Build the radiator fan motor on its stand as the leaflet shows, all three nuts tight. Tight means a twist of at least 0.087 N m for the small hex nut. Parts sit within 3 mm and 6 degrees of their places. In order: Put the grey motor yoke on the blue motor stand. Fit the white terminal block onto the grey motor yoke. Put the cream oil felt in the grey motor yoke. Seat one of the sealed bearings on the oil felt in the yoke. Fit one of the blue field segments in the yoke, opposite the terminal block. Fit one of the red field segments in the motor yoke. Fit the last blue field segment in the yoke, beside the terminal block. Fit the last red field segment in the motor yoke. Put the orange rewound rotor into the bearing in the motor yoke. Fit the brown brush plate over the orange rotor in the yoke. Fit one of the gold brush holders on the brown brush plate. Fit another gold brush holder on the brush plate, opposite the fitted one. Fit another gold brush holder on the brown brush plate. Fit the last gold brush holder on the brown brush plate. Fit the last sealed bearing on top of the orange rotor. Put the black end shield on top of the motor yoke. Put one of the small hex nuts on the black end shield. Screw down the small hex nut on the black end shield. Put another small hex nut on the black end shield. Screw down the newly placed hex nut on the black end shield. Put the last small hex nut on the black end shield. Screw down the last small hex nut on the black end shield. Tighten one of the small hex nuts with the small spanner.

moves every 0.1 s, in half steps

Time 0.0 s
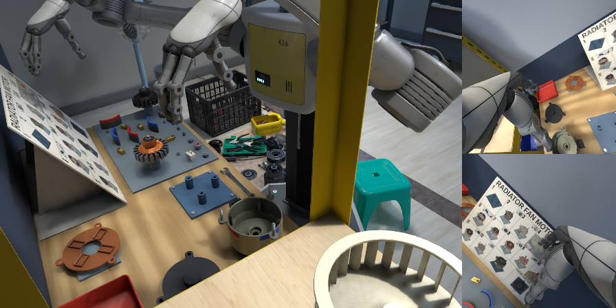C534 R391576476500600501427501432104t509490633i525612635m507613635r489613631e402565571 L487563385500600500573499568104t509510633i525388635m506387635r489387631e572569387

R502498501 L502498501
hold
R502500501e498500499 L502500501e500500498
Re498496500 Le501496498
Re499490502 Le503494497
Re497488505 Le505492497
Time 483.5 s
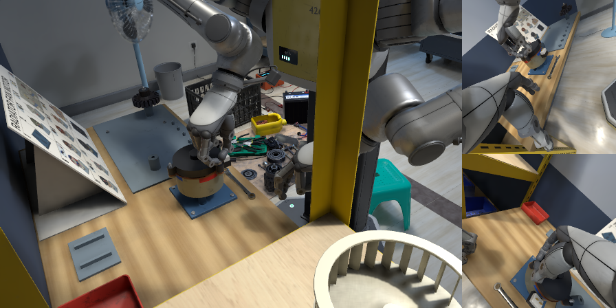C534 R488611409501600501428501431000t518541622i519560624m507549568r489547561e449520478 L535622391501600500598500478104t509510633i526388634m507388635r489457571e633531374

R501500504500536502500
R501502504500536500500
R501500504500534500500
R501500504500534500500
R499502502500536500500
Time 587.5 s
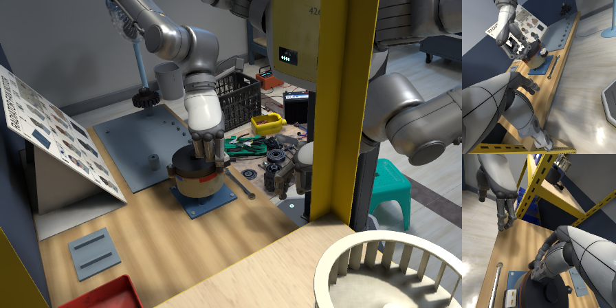C534 R488612408500600501505501400000t518543622i521557624m507548568r489546560e434526495 L536622391501600500598500478104t509510633i526388634m507388635r489457571e633531374

R501502504500520502500
R501502504500520500500
R501504504500518500500t501508497i501492496
R499504504500518502500t501508497
R499504504500518502500t500509497i500492496
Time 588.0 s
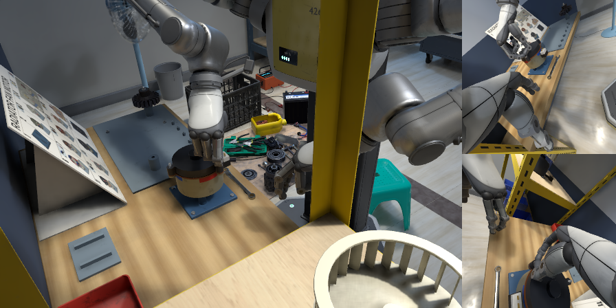C534 R488612408500600501487501401000t519544622i522556623m507548568r489546560e437523492 L536622391501600500598500478104t509510633i526388634m507388635r489457571e633531374

R499504502498518500500t501508497
R497504503498518500500
R497504505500518502500t501509496
R499504504502518501500t501509496
R499504504500520500500t501509496
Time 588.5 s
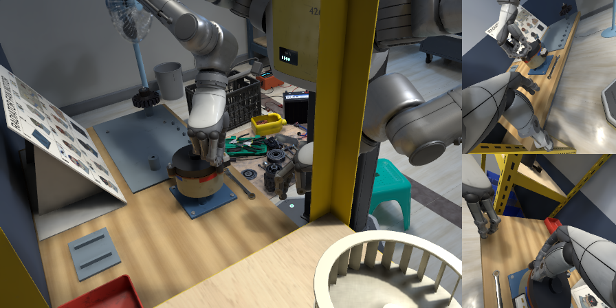C534 R488611408500600501470501405000t518543622i520555622m507548568r489546560e439522489 L536622391500600500598500478104t509510633i526388634m507388635r489457571e633531374

R499504504500520500500t501509497
R499504504500518500500e514494482
R501504504500518500500t501509497e516496482
R501508504500518502500t501509496
R500506502500518502500t501509497
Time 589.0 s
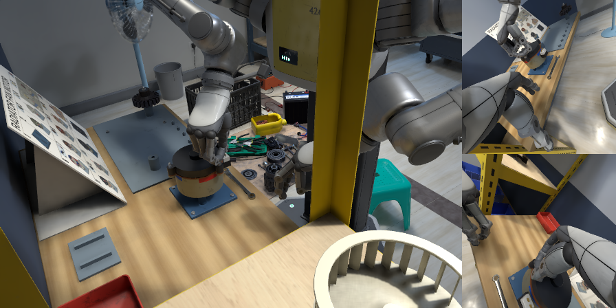C534 R488611409500600500454500411000t519543621i520553621m507548568r489546560e443520486 L536622391500600500598500478104t509510633i526388634m507388635r489457571e633531374

R499504502502518500500t501509497
R499504502502518500500t501509498i501495498
R499504502500518500500t501508497
R499504502500520502500t501508497
R499504504500520502500t501508497
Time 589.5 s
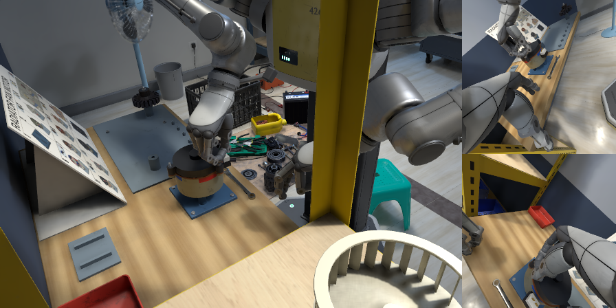C534 R488611409500600501439500421000t519544621i521553621m507548568r489546560e446520482 L536622391501600500598500478104t509510633i526388634m507388635r489457571e633531374

R499504504500518500500t501508497
R499504504500518500500t501508497
R499504504500518500500t501508497
R499504502500518500500t501508497
R499504502502518500500t501508497
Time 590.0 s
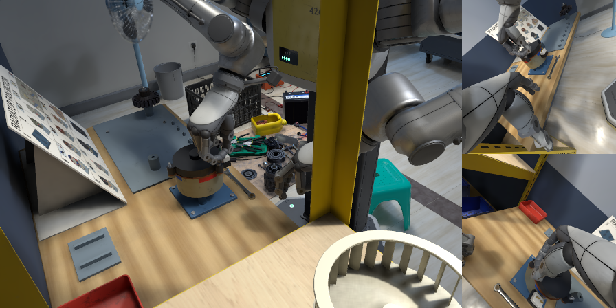C534 R488611409500600500427500432000t519544621i521552621m507548568r489546560e449520479 L536622391500600500598500478104t509510633i526388634m507388635r489457571e633531374

R499504502502520500500t501508497
R499504502500520502500t501508497
R499504502500518502500t501508497
R499504502500518500500t501508497
R499504502500518500500t501508497
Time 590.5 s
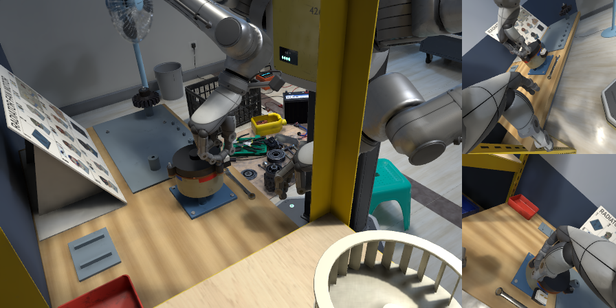C534 R488611409500600500416500446000t519544621i521552621m507548568r489546560e452520475 L536622391500600500598500478104t509510633i526388634m507388635r489457571e633531374

R499504502500518500500t501508497
R499504502500518500500t501508497
R499504502502514500500t501508497
R499504502502508500500t501508497
Rt501508497
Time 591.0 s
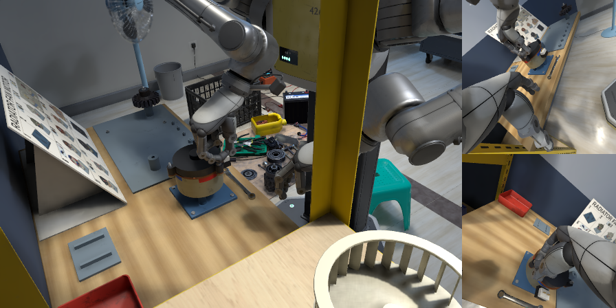C534 R488611409501600501410501457000t519544621i521552621m507548568r489546560e455521473 L536622391500600500598500478104t509510633i526388634m507388635r489457571e633531374

Rt501508497
Rt501508497
Rt501508497
Rt501508497
Rt501508497
Rt501508497
Rt501508497
Rt501508497
Rt501508497
Rt501508497
Rt501508497
Rt501508497
R499498502t501508497
Rt501508497
Rt501508498
R500500502t501508497
R501498504t501508497
Rt501508497
Rt501508497
Rt501508497i501494497
Rt501508497
Rt501508497
Rt501508497
Rt501508497
Rt501508497
Rt500506498i500497498m500500501r500500501
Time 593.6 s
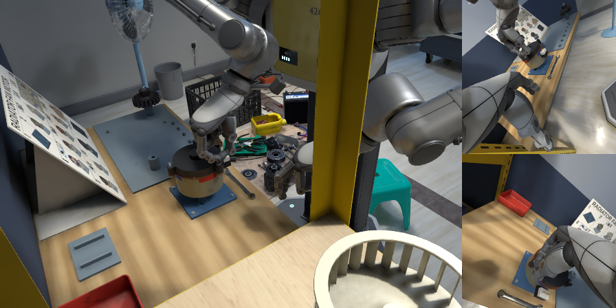C534 R488611409501600501410501457000t519545621i521553622m507548568r489546560e455520473 L536622391500600500598500478104t509510633i526388634m507388635r489457571e633531374

Rt499498499i499505500m500499506r500499505
Rt498490501i498513502m500500507r500497508
Rt498489501i498514502m500499507r500499506
Ri498513503r500499506
Ri499508502m500500502r500499504
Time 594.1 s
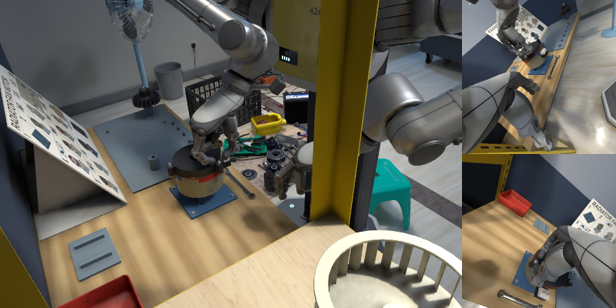C534 R488611409501600501410501457007t517534622i518568624m507547576r489544569e455520473 L536622391501600500598500478104t509510633i526388634m507388635r489457571e633531374

Ri500502500m500500502
Ri500499500m500500504
R500500502500490500500
R499506502498478500500
R499506502498470500500
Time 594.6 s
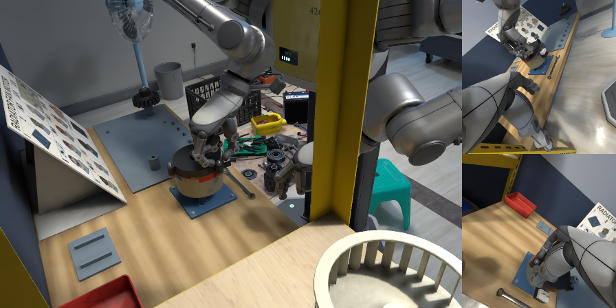C534 R488612409500600501415501447008t517534622i518568624m507547580r489543571e453521474 L536622391500600500598500478104t509510633i526388634m507388635r489457571e633531374

R499500502500466500500
R499498502500468500500
R499500502500470500500
R499500502500478498500
hold
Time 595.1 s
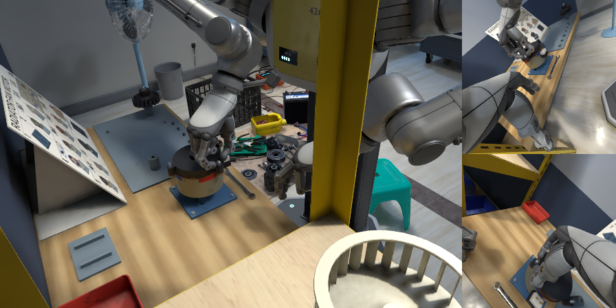C534 R488613409500600501432501427008t517534622i518568624m507547580r489543571e448521479 L536622391500600500598500478104t509510633i526388634m507388635r489457571e633531374

hold
hold
hold
R501498504498488500500
R501496504498476500500
R499496502500474500500
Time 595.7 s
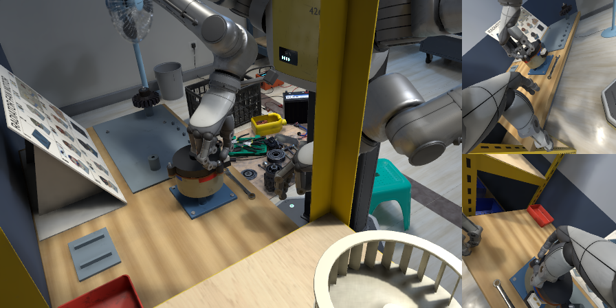C534 R488612409500600501440500420008t517534622i518568624m507547580r489543571e446521481 L536622391500600500598500478104t509510633i526388634m507388635r489457571e633531374

R499498502500476500500
R501500504500484500500
R501498504
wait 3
Rt500504500i500496500
Rt501505500i501495500
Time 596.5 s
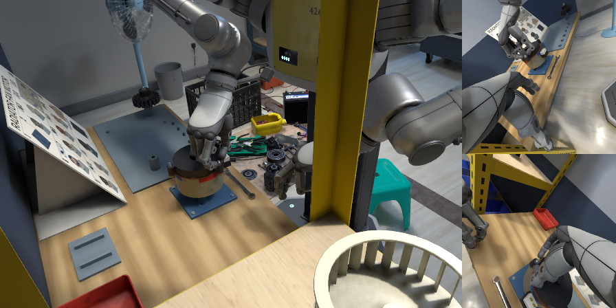C534 R488612409500600501448501414007t517534622i518568624m507547580r489543571e444521484 L536622391501600500598500478104t509510633i526388634m507388635r489457571e633531374

Rt501505500i501495500
Rt501505500i501495500
Rt501505500i500495500
Rt501505500i500500499
Rt501505500
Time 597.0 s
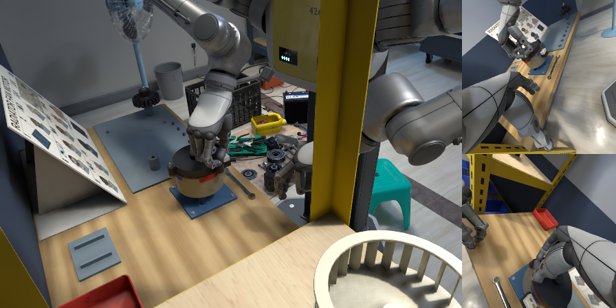C534 R488612409500600501448501415000t518542623i519561624m507547580r489543571e444521484 L535622391501600500598500478104t509510633i526388634m507388635r489457571e633531374

R500500502t500502499i500497499
Rt500505498i501492498m500500497r500501498
Rt500506497i501491497r500500497
Rm500500496r500500497
Rt501507497i502492497m500500497r500500497
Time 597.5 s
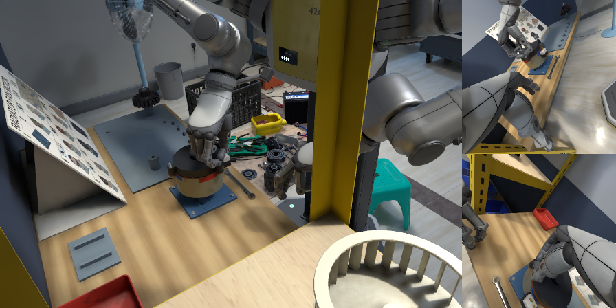C534 R488612409500600501448501415000t518542622i519560624m507547577r489543568e444521484 L535622391501600500598500478104t509510633i526388634m507388635r489457571e633531374

Rt501508497m500500497r500500497
Rt501509497i502491496m500500497r500500497
Rt501509496m500500497r500501497
Rt501509496m500500497r500501497
Rt501509496m500500497r500501497
